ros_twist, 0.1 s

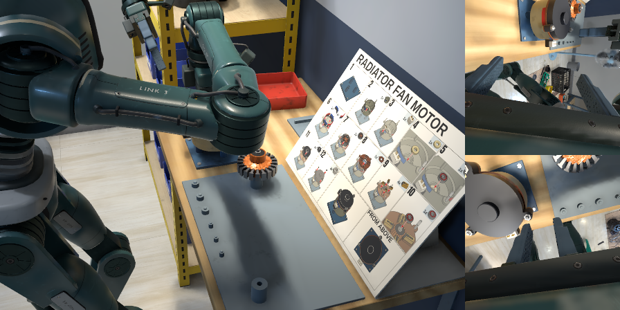R 360 -47 151, 0 -1 -100, -5 -100 1, 32. L 302 217 178, 19 -79 -59, -24 -62 75, 110. Base. Camera 139 -965 711, 24 78 -57, 96 -29 1

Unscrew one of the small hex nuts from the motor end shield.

right_twist: {linear: {x: 0.019, y: 0.071, z: -0.026}, angular: {x: -0.01, y: 0.01, z: -0.04}}
right_gripper: {position: 0.021}
left_twist: {linear: {x: 0.000, y: 0.000, z: 0.000}, angular: {x: 0.00, y: 0.00, z: 0.00}}
left_gripper: {position: 0.110}
cmd_vel: {linear: {x: 0.000, y: 0.000}, angular: {z: 0.00}}
